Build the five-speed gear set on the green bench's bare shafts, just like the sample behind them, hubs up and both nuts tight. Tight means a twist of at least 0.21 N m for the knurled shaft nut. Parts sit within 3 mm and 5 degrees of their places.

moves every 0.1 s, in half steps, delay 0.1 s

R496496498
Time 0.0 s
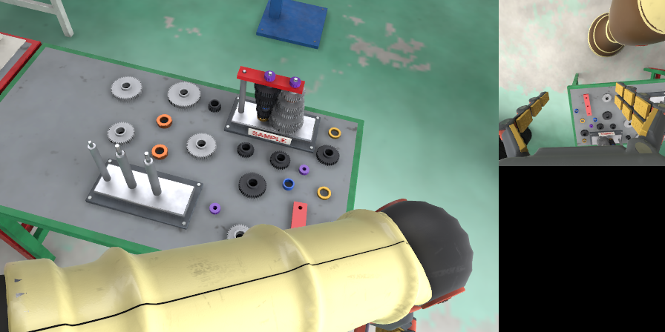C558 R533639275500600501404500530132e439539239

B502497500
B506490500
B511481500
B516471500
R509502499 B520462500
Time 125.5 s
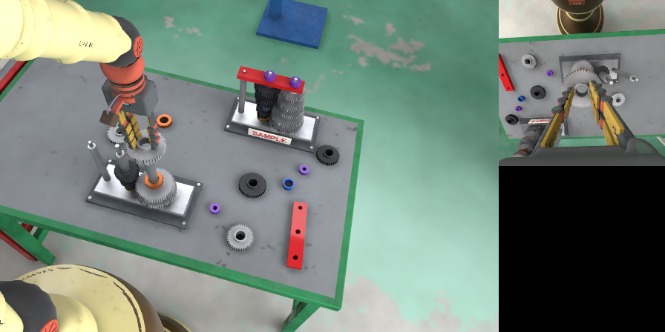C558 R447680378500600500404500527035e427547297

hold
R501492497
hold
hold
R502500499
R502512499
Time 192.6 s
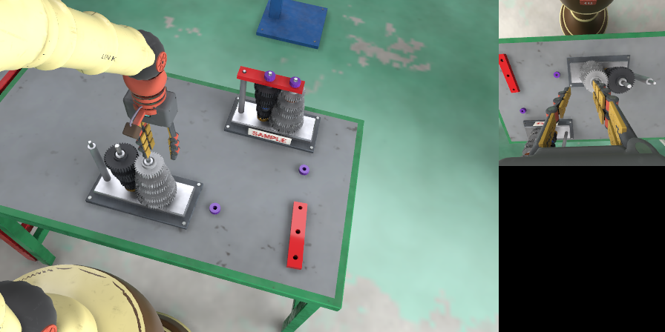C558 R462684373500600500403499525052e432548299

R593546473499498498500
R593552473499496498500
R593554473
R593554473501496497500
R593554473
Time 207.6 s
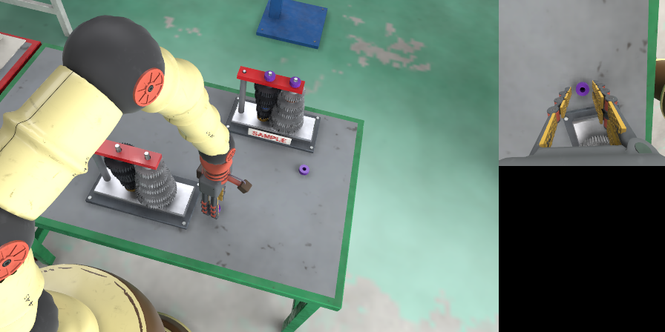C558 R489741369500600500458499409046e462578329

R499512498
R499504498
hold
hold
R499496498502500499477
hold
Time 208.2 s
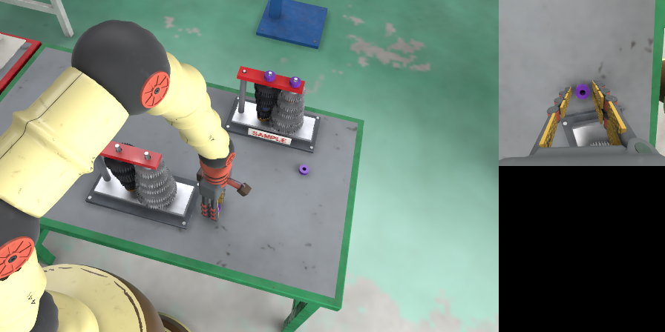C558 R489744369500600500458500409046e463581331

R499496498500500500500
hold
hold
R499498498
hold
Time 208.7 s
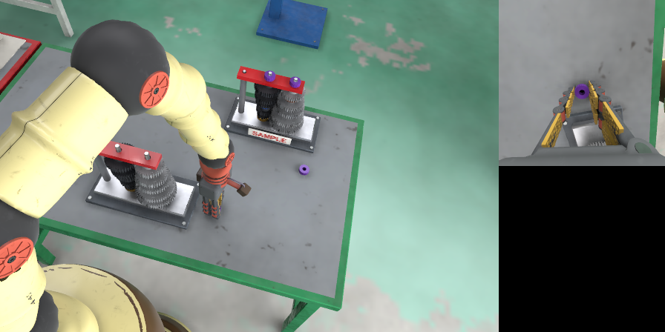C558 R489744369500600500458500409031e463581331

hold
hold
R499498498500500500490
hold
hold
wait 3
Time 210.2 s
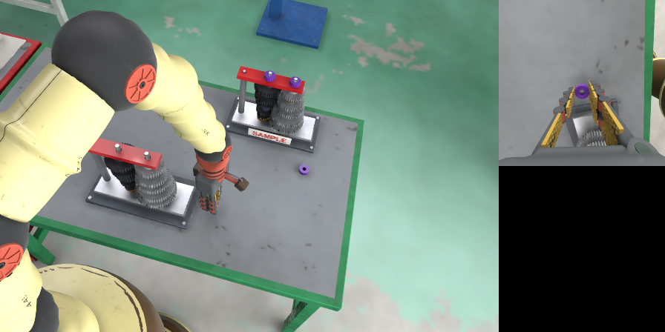C558 R487736369500600500458500409030e459575327

R455402509
R451400509498502501500
R449400510
R449400510
R449400510
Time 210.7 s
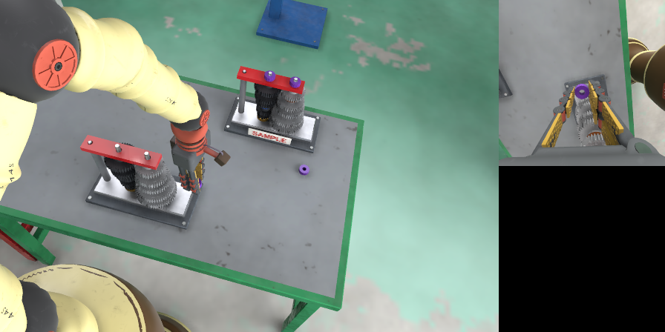C558 R475711372501600501456501410030e444559315

R446404510499502503500
R439414513
R431426516498502501500
R420444518498504501500
R413462518
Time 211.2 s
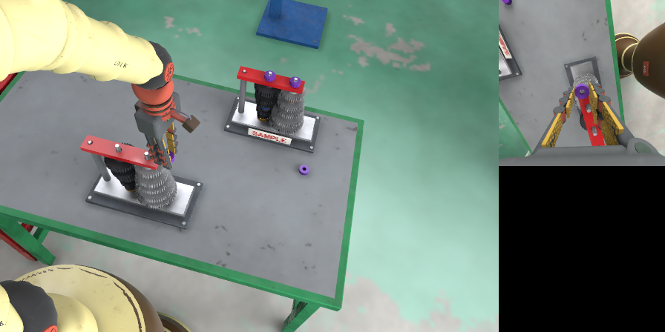C558 R456685377501600500454501411030e429548300

R410484520499502503500
R411498519499502503500
R425506515
R442508511501502502500
R463508506
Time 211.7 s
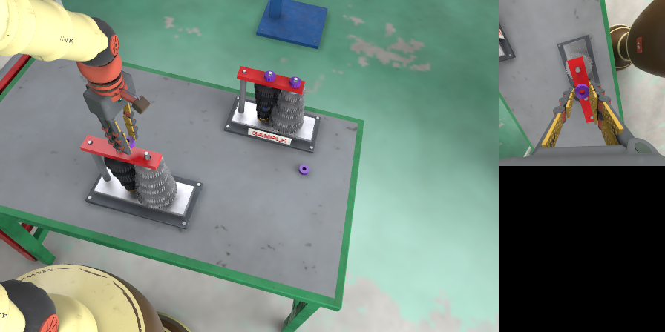C558 R435683381501600499453500412030e424548301

R479506502
R493502500
hold
hold
hold
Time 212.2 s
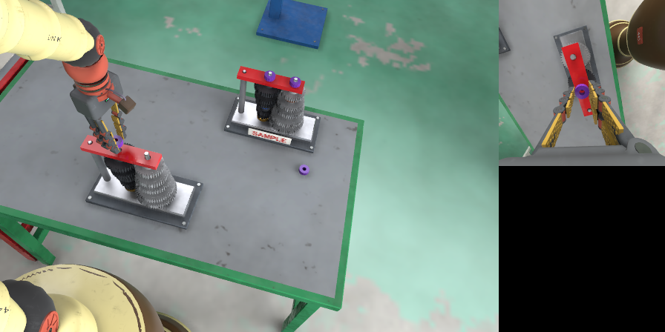C558 R429685383500600500452500412030e423548303

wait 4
R502498496
R502504496
R502508496
R502508496
R501508497
R501508497
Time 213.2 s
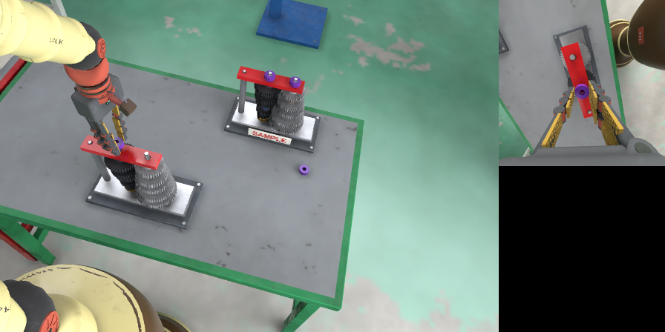C558 R429687383500600500452500412030e423549304

R502508496
R502508496
R501508497
R501508497
R501496497
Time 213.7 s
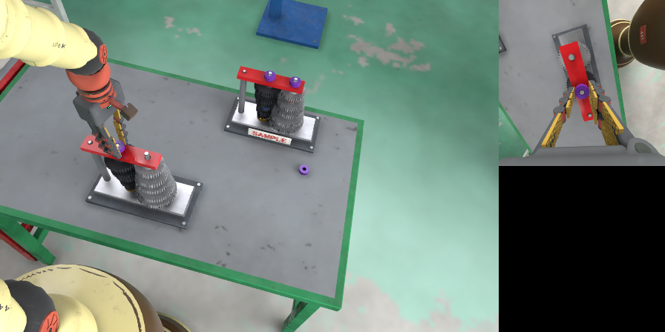C558 R429690383500600500452500412030e423550306

hold
hold
hold
hold
hold
R501496497501506502500
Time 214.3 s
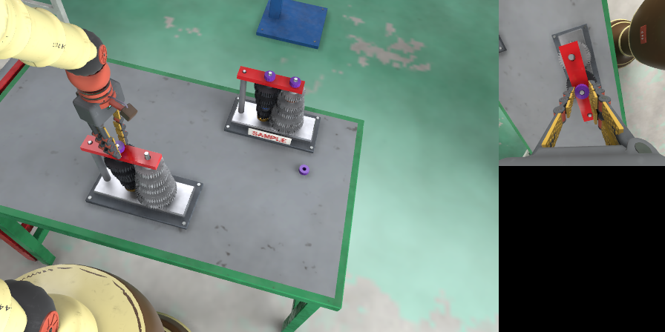C558 R429690383501600500452500412030e423550306

R501498497501532502500
R501498497500562500500
R502498499500584500500
R502498499500594500500
R502498499502598499500
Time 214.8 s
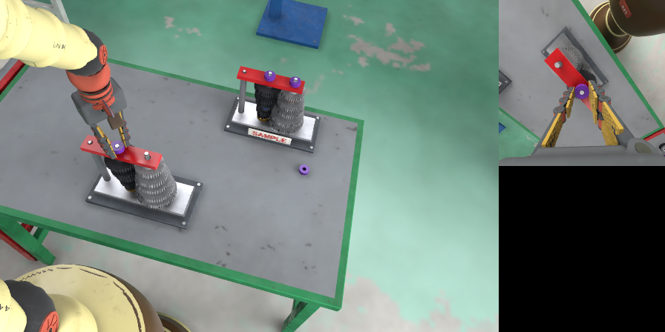C558 R429690382500600500415500447030e423550306

R502498499502600499500
R503498498502600499500
R503498498502600499500
R504498499502600499500
R504498499502600499500
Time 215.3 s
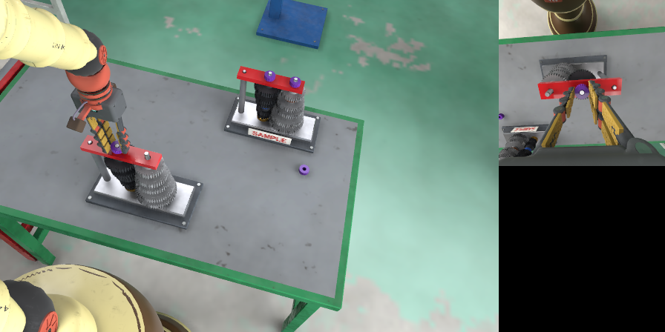C558 R429690382500600500407500538030e423550306

R504498499502600499500
R504498499502596499500
R506498498502572499500
R506498498502548499500
R506498498501536497500
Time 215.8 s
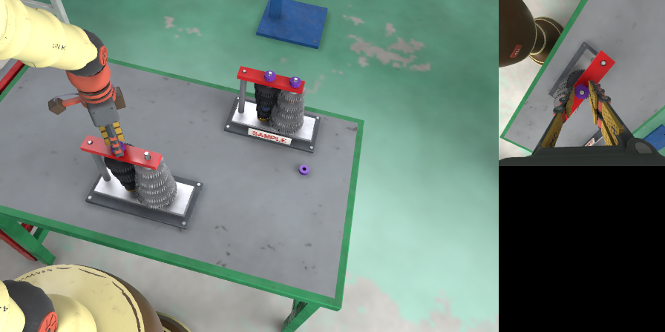C558 R429690383499600500467500594030e423550306

R506498498499532498500
R506498498500532500500
R505498497502538499500
R505498497501562497500
R505498497501582497500
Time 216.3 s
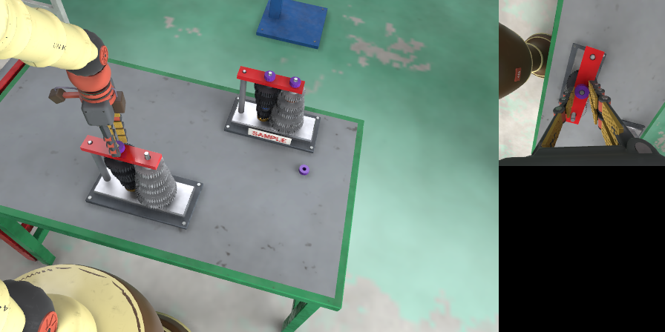C558 R429690383499600500499500600030e423550306

R505498497502570499500
R507498495502546499500
R507498495501534497500
R507498495499532498500
R507498495499532498500
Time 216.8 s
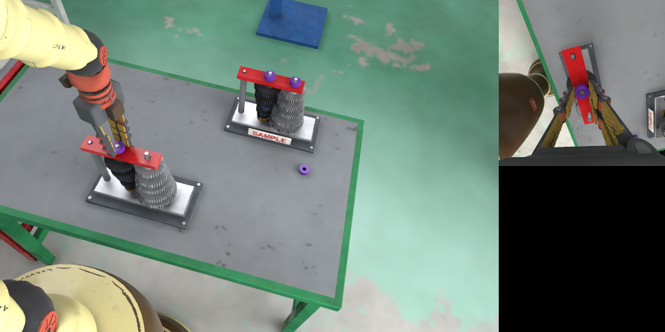C558 R429690383500600500549500587030e423550306

R507498495501538497500
R505498497501562497500
R505498497499584498500
R505498497499586498500
R504498495501576497514
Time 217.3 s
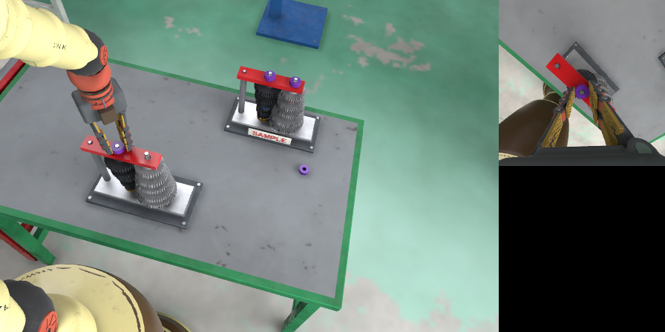C558 R429691383499600500588501547030e423550306

R504498495502546499513
R504498495500518500500
hold
R504498495499500498500
hold
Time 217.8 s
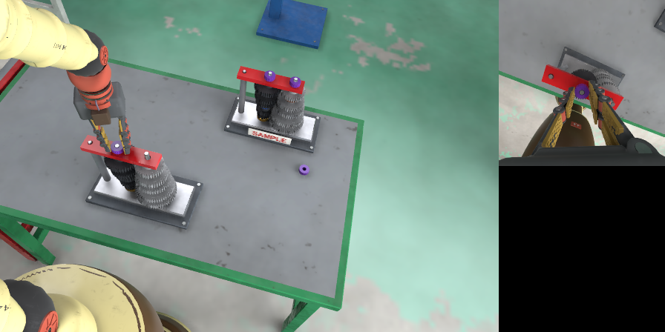C558 R429691383499600500598501519030e423550306

hold
hold
hold
hold
hold
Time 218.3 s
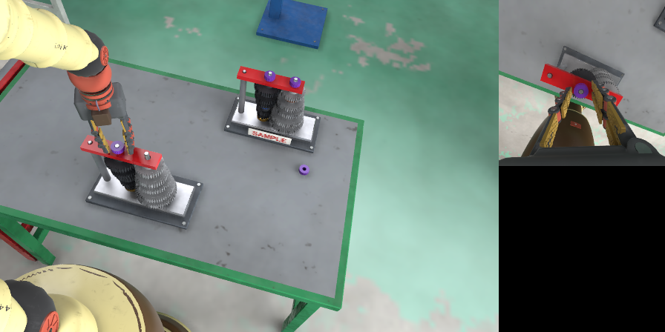C558 R429691382500600500598500519044e423550306

R501496497500468500500
R502496496500434500500
R502496496501412502500
R502496499501402502500
R502496499500400500500
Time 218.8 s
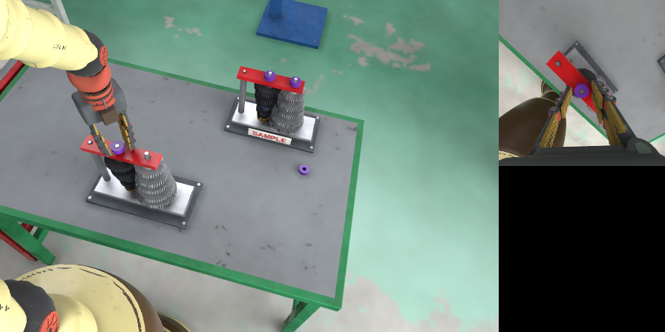C558 R429691382500600500576500565044e423550306

R502498499500398500500
R501498497498398501500
R502498496498398501500
R502496496500398500500
R502496496501398502500
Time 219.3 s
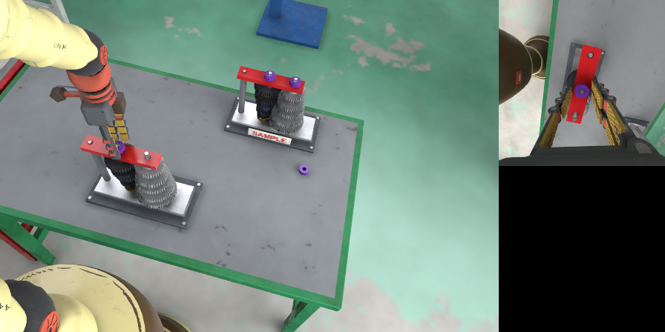C558 R429691383500600500480500598044e423550306

R501496497499398503500
R502498499500398500500
R502498499500398500500
R502498496500398500500
R502496496500398500500
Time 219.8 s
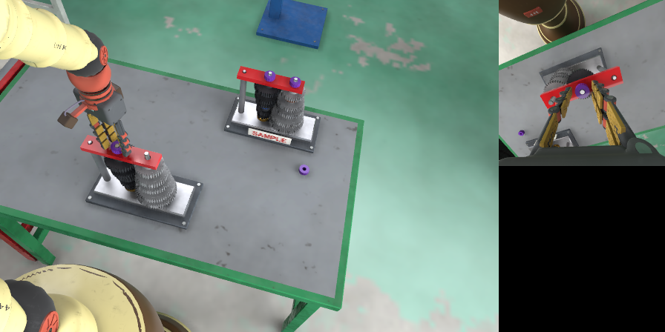C558 R429691383500600500412500547044e423550306

R502496496500398500500
R501496497498398501500
R501498497498398501500
R502498499501398502500
R502498499501398502500
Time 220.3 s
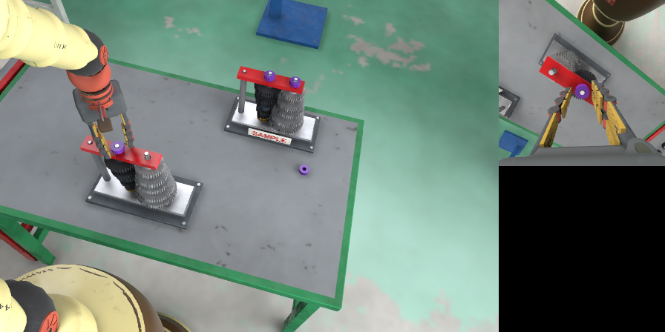C558 R429691383500600500412500453044e423550306

R502496496500398500500
R501496497500396500500
R501496497500396500500
R501498497500398500500
R501498497500398500500
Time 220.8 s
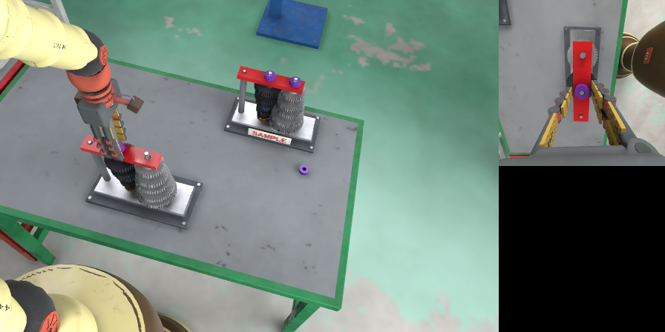C558 R429691383500600500499500400044e423550306

R502498496498398501500
R503496498499398503500
R502496499501400502460
R501496497500410500460
R499498496500424500460
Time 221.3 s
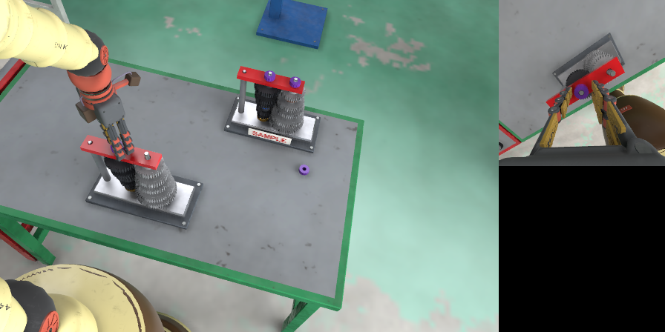C558 R429691383500600500575500434044e423550306

R501498497501454502500
hold
R503496498
hold
hold
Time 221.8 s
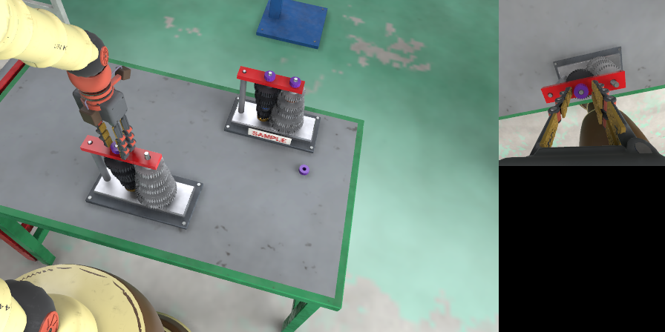C558 R429691383500600500590500457041e423550306

R501496497500500500460
hold
hold
R504496495500532500500
R504496495499566498500
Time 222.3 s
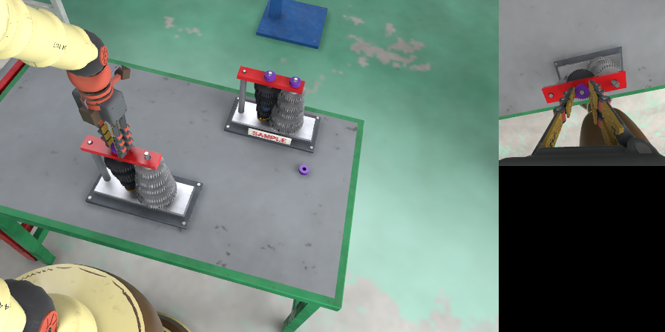C558 R429691383500600500589501455030e423550306

R504496495499588498500
R504496495499598498500
R504496495499602498500
R504496495499604498500
R502496496499604498500
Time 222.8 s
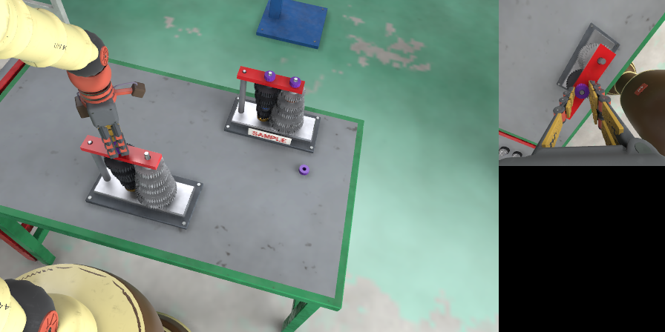C558 R429691383499600500524500403030e423550306

R502496496499604498500
R502496496499604498500
R502496496500604500500
R502496496500604500500
R502496496499604498500
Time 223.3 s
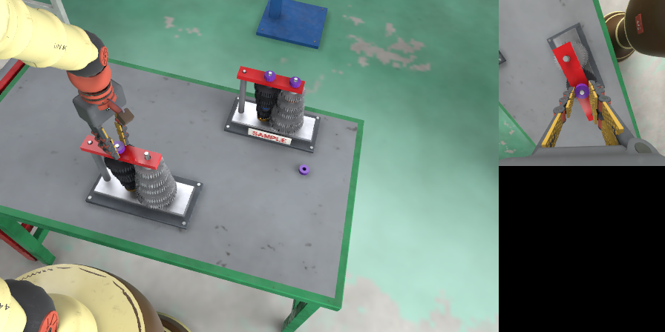C558 R429691383500600500432500426030e423550306

R502496496499604498500
R503496498502602499500
R503496498502602499500
R503496498502604499500
R503496498499604498500
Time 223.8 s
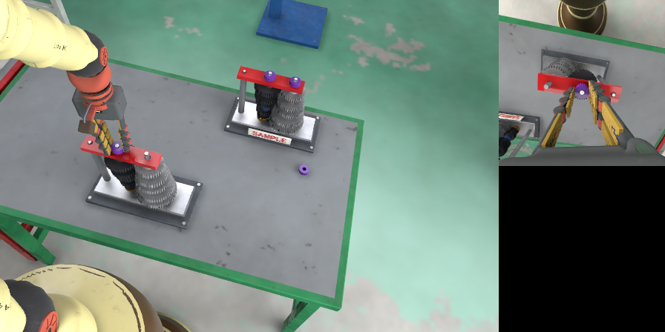C558 R429691383500600500403499524030e423550306

R503496498499602498500
R503496498501602497500
R503496498501602497500
R503496498502602499500
R505496497502602499500
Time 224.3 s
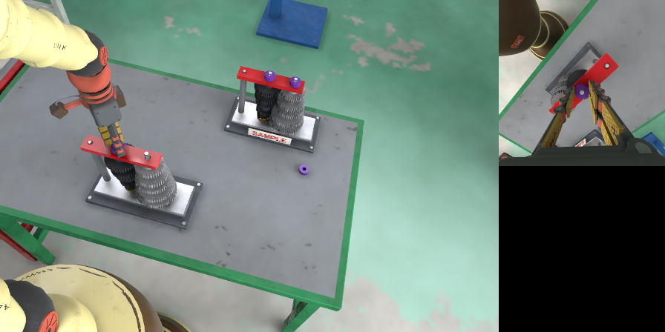C558 R429691383499600500465500594030e423550306

R505496497501602497500
R505496497501604497500
R505496497499604498500
R505496497500598500500
R505496497502574499500
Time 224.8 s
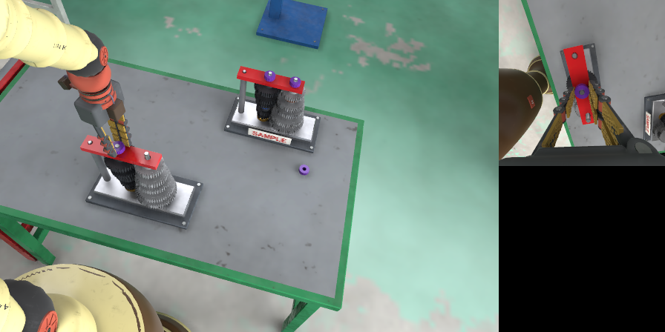C558 R429691383499600500550500587030e423550306

R505496497501548497500
R505496497499536498500
R505496497499534498500
R505496497499534498500
R505496497499536498500
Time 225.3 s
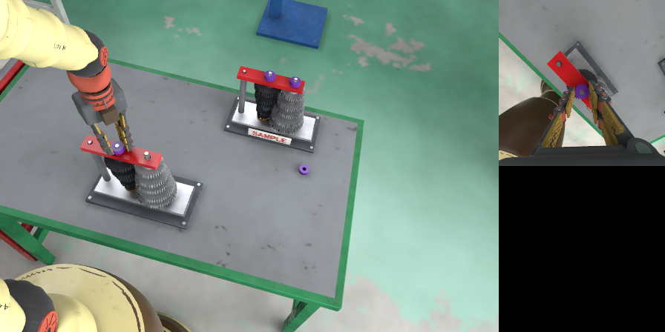C558 R429691383499600500582500557030e423550306

R505496497501550497500
R505496497502562499514
R505496497502546499513
R505496497499520498500
hold
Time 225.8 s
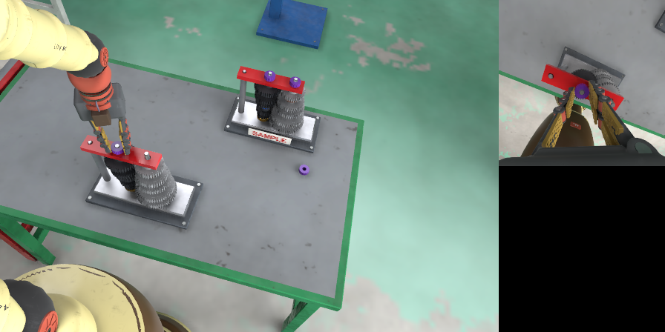C558 R429691383499600501598501518030e423550306

hold
hold
hold
hold
R501498497
